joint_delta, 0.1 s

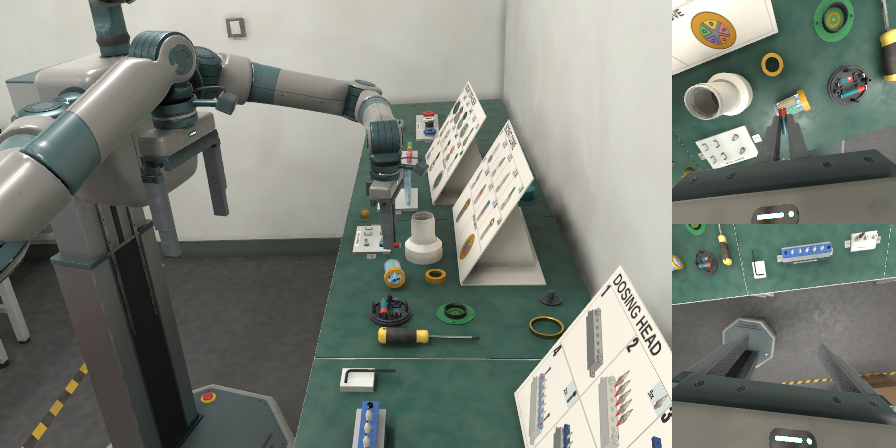R joints 86 61 -54 132 -69 115 -105, 414 -319 377, 0 0 -100, 0 -100 0, 128. L joints 66 41 -77 111 72 -93 71, 551 200 96, 0 0 -100, 6 -100 0, 13. Torso joints 767. Base. Camera 963 -1026 780, -37 82 -44, 93 37 -9

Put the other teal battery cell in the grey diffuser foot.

R501500501499502501500500 L531421461439504513233487 T499 B500500500
